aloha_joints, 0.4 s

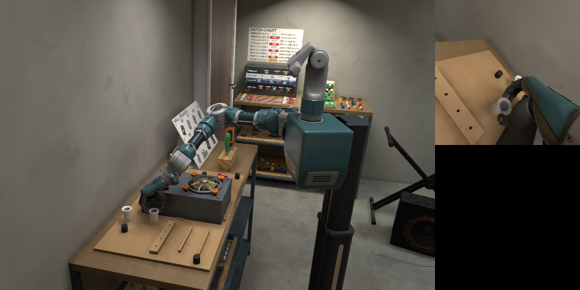R joints 83 42 -105 99 43 -56 75, 601 -113 74, 0 0 -100, 100 3 0, 35, tips 15 19 125, 24 70 125, 6 70 125, -10 40 66, -21 39 59. Torso joints 760. Base. Camera 469 1100 836, -9 -92 -37, -100 8 2
[1.447, 0.738, -1.826, 1.736, 0.756, -0.981, 1.301, 0.37, 0.015, 0.019, 0.125, 0.024, 0.070, 0.125, 0.006, 0.070, 0.125, -0.010, 0.040, 0.066, -0.021, 0.039, 0.059, 0.760, 0.000, 0.000, 0.000]

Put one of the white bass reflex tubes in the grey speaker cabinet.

[1.506, 0.742, -1.836, 1.762, 0.807, -1.003, 1.292, 0.19, 0.016, 0.036, 0.121, 0.023, 0.061, 0.124, 0.006, 0.066, 0.123, -0.010, 0.040, 0.063, -0.021, 0.039, 0.057, 0.761, 0.000, 0.000, 0.000]
